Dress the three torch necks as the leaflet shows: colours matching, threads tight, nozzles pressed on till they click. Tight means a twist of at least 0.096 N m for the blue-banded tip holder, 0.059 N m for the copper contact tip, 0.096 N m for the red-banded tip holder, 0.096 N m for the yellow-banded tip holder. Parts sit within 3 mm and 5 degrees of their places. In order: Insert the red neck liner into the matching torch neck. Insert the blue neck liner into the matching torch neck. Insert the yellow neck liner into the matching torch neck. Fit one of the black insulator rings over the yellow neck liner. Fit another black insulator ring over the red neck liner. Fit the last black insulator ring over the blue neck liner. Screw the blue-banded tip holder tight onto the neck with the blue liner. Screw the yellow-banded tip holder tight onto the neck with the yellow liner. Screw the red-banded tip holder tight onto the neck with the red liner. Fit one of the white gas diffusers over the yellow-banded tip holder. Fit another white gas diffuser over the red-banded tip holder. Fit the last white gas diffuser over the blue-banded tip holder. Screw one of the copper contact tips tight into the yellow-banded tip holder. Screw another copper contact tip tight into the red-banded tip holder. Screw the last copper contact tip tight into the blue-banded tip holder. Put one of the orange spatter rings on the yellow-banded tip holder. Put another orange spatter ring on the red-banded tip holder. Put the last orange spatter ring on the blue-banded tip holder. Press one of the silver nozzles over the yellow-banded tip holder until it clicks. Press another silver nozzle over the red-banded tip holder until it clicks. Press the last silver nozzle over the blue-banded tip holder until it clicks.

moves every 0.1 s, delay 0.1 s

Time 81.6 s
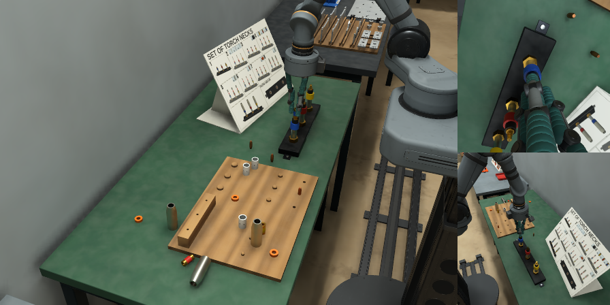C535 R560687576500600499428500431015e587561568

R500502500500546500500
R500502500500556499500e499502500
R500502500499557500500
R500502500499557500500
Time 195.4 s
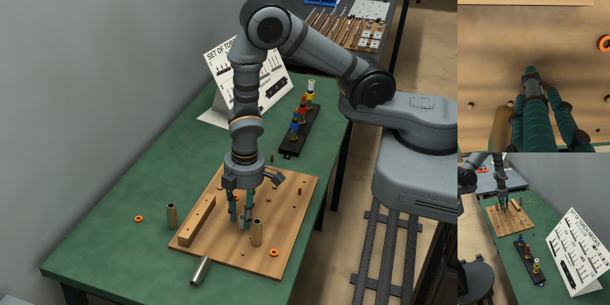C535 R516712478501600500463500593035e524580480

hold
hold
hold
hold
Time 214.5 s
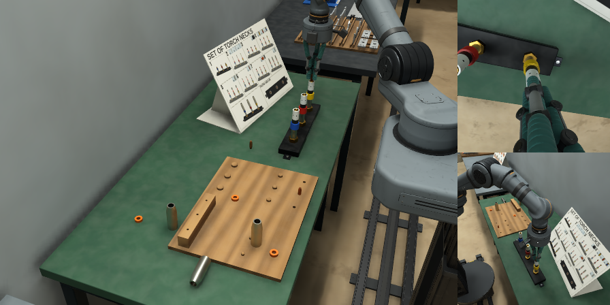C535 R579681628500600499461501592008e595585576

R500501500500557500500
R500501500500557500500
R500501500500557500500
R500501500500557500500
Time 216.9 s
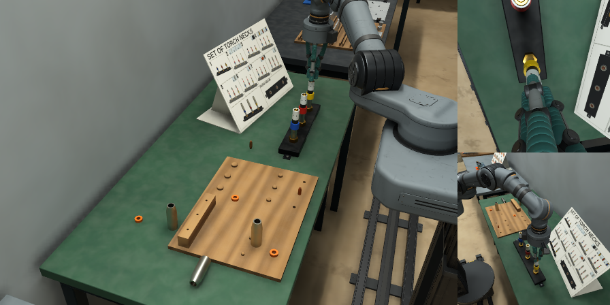C535 R579682628500600500403499478016e586593571

R500500500500496500500
R500500500500475500500
R500500501500453500500
R500500501500444500500
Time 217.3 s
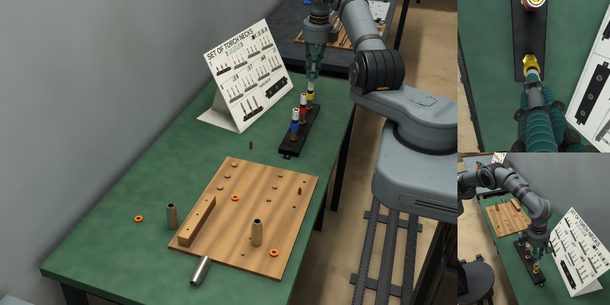C535 R579682628500600499417499444016e586591572

R500500500500443500500
R500500499500443500500
R500499500500442500500
R500499501500442500500
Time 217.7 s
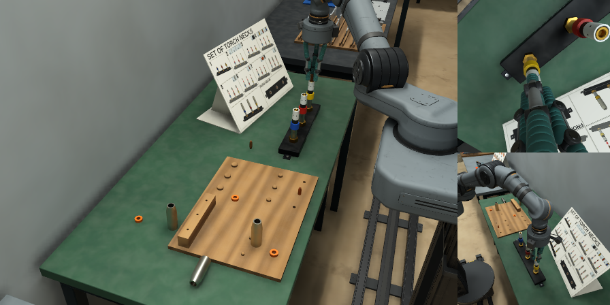C535 R579682628500600499490499400016e588589573

R500500501500442500500
R500501500500443500500
R500500499500443500500
R500499500500442500500
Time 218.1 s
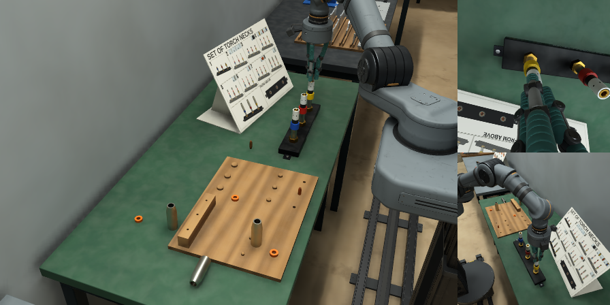C535 R579682628500600500570500429016e589587574

R500500500499442500500
R500501500499443500500
R500500500500443501500
R500500500500442501500
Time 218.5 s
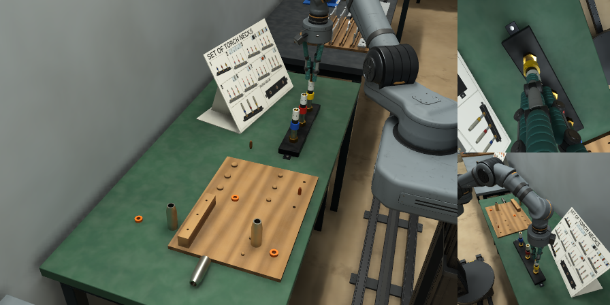C535 R579682628500600500600500509016e591585575

R500500500500442500500
R500500500500443500500
R500500500500443500500
R500500500500443500500
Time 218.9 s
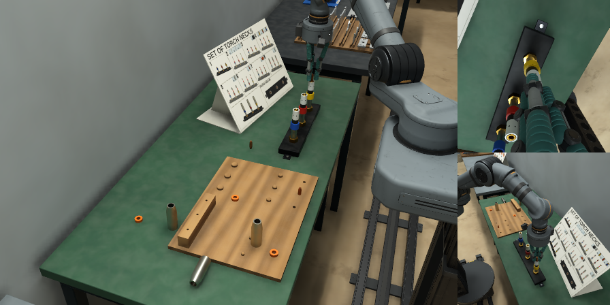C535 R579682628500600500557500582016e593585575

R500500500500442500500
R500500500500442500500
R500500500500443500500
R500500500500443499500
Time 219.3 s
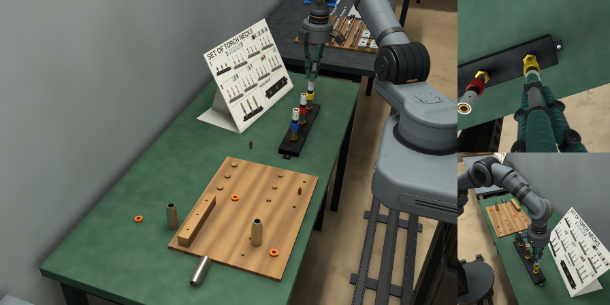C535 R579682628499600500473500596016e595585576

R500500500500442499500
R500500500500442500500
R501500500500447500484
R500500500500467500500
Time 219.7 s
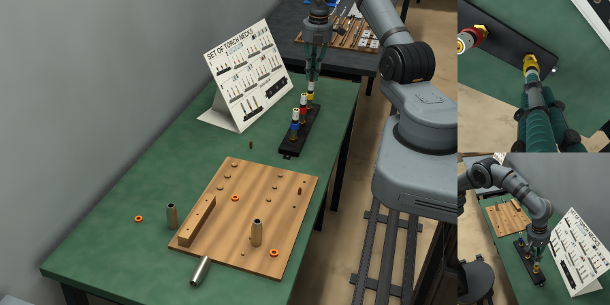C535 R579682628500600500409500542015e596585576

R500500500500489500500
hold
hold
hold
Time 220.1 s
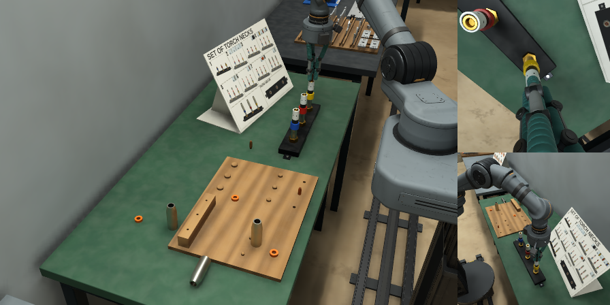C535 R579682628500600500406500533009e596585576

hold
hold
R500500500500524500500
R500500500500548500500
R500500500500557500500
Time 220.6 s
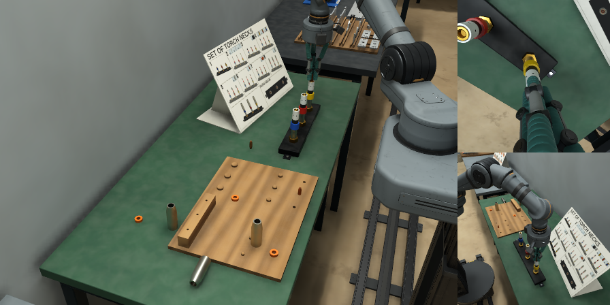C535 R579682628500600500423500564009e595585576

R500500500499557500500
R500500500500557500500
R500500500500558500500
R500500500500558501500
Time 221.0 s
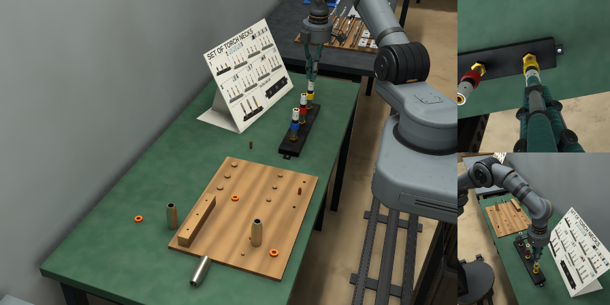C535 R579682628500600499501501600009e594585576

R500500500500557501500
R500500500500557500500
R500500500500557500500
R500500500500558500500
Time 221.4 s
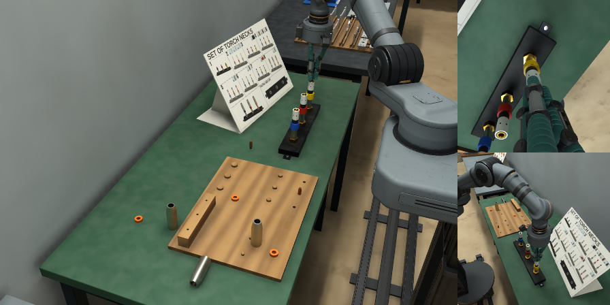C535 R579682628500600499577501564008e592585575

R500500500500558500500e499501499
R500500500500558500500
R500500500500557500500
R500500500500557500500
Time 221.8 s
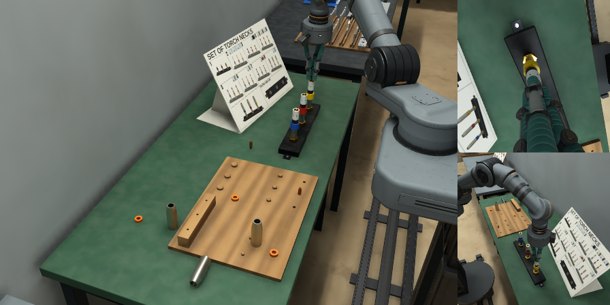C535 R579682628500600499598500481009e591586575

R500500500501557500500
R500500500501557500500
R500500500500557500500
R500500500500558500500
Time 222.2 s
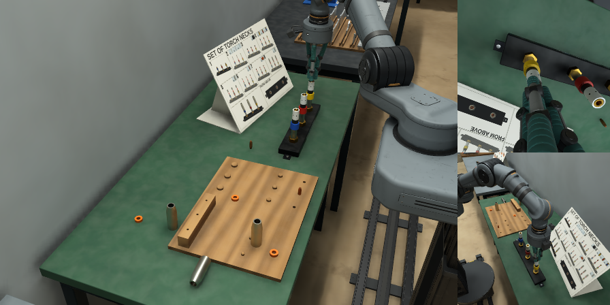C535 R579682628500600499548499412008e589588574

R500500500500558500500
R500500500500557500500
R500500500500557499500
R500500500500558499500
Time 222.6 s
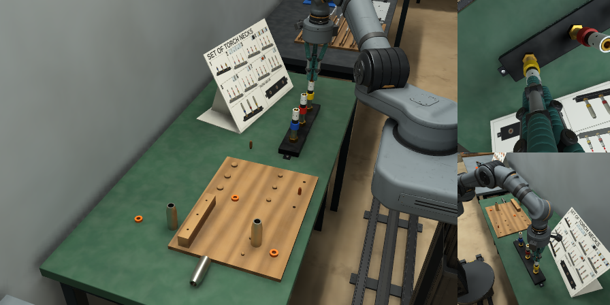C535 R579682628500600499463499407008e587590573

R500500500500557500500
R500500500500557500500
R500500500500554500510
R500500500500533499507
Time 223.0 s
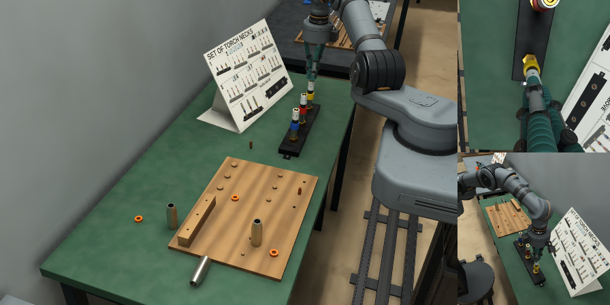C535 R579682628499600499406499467008e586593572

R500500500500511499500
hold
R500500500500496500500
R500500500500475500500
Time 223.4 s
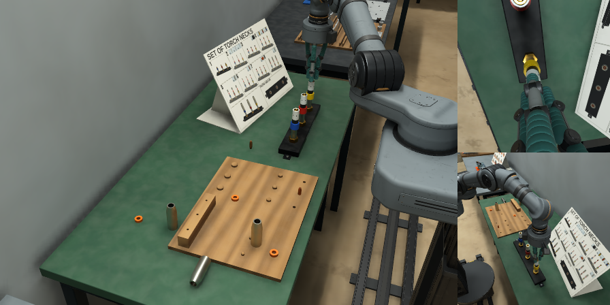C535 R579682628500600499403500475016e586593572

R500500500500453500500
R500500500500444500500
R500500500500443500500
R500500500499443500500
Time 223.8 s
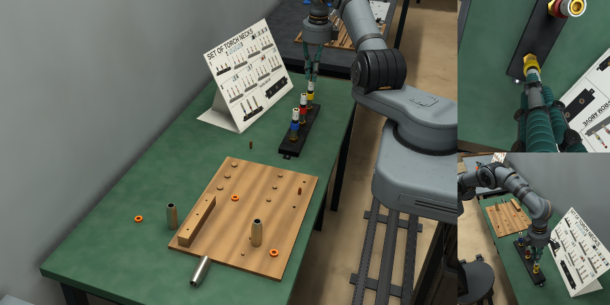C535 R579682628500600499449500414016e587590572

R500500500500442500500
R500500500500442501500
R500499500500443501500
R501500500500443500500
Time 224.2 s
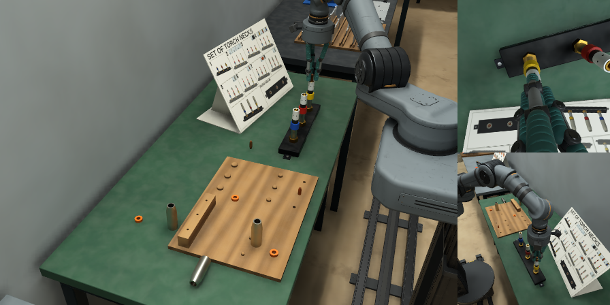C535 R579682628500600499534500406016e588588573

R500500500500442500500
R499500500499443500500
R500500500499442500500
R500500500500442500500
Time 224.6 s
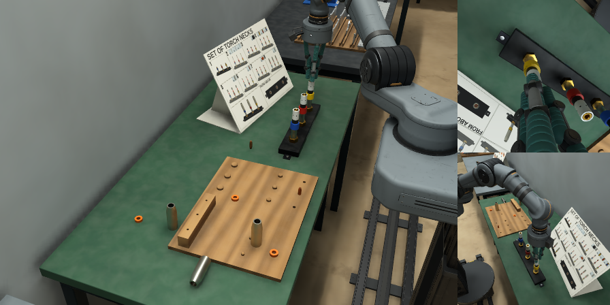C535 R579682628500600499594499466016e590587575

R500500500500442500500
R500500500500442500500
R500500500499443500500
R500500500499443500500
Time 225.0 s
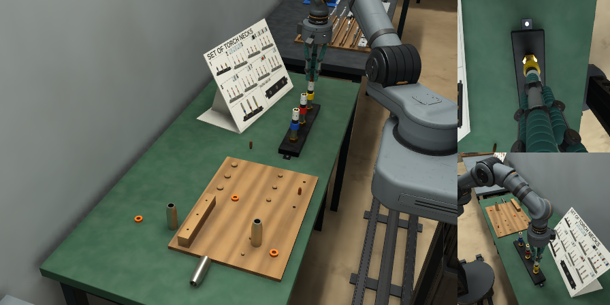C535 R579682628500600499586500551016e592586575

R500500500500443501500
R500500500500443501500
R500500500500442500500
R500500500500442500500
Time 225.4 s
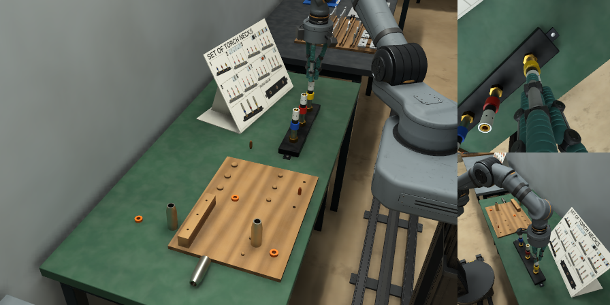C535 R579682628500600499515501599016e594585576

R500500500500443500500
R500500500500443500500
R500500500500443500500
R500500500500442500500
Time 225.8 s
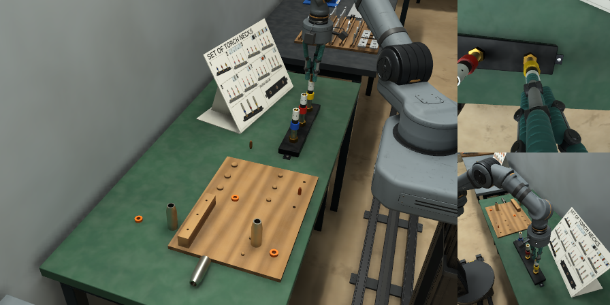C535 R579682628500600499434500575016e595585576

R501500500500446500484
R500500500500467500500
R500500500500489500500
hold
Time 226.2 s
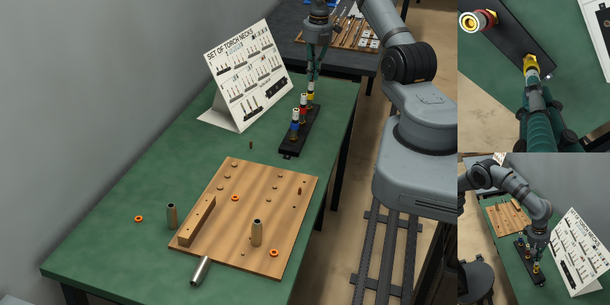C535 R579682628500600499405500532009e596586576

hold
R500500500500500500500
hold
hold
R500500500500525500500
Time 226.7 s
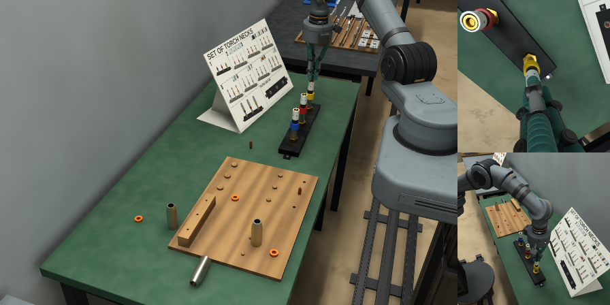C535 R579682628500600499405500532009e596586576

R500500500500549500500
R500500500500557500500
R500500500500557500500
R500500500500557500500
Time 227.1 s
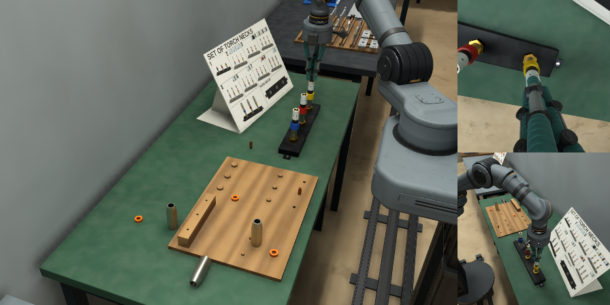C535 R579682628500600499458500591009e595585576

R500500500500557500500
R500500500500558500500
R500500500500558500500
R500500500500558500500
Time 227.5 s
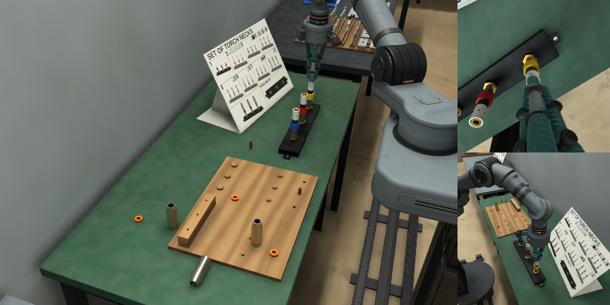C535 R579682628500600499543501590008e593585575

R500500500500557500500e499500500
R500500500500557500500
R500500500500557501500
R500500500500558500500
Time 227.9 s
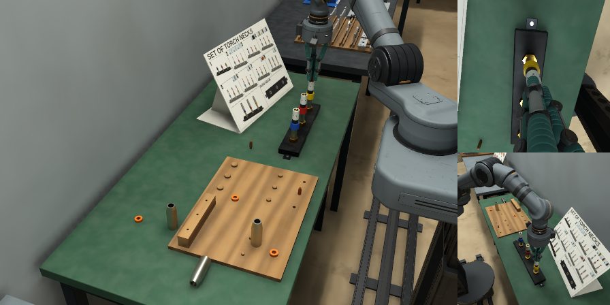C535 R579682628500600499597500525008e592585575

R500500500500558500500
R500500500500558500500
R500500500500557500500
R500500500500557500500
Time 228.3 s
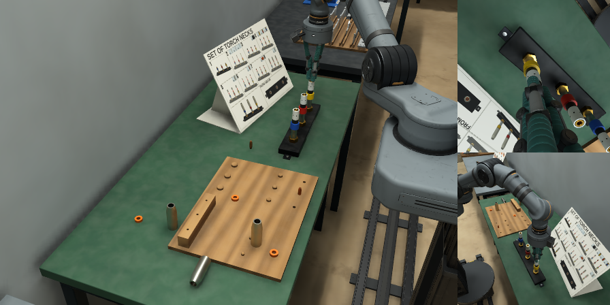C535 R579682628500600499581499441008e590587574

R500500500501558500500
R500500500500558500500
R500500500500557500500
R500500500500557500500
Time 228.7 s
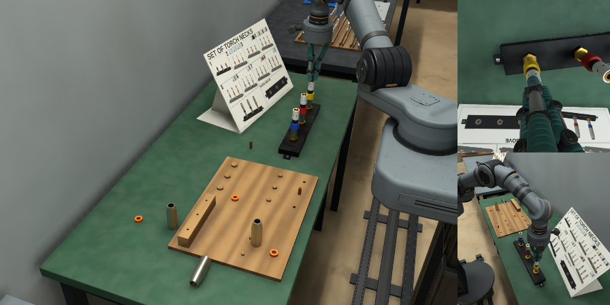C535 R579682628500600499506499400008e588589573

R500500500500558500500
R500500500500557500500
R500500500500557499500
R500500500500557499500
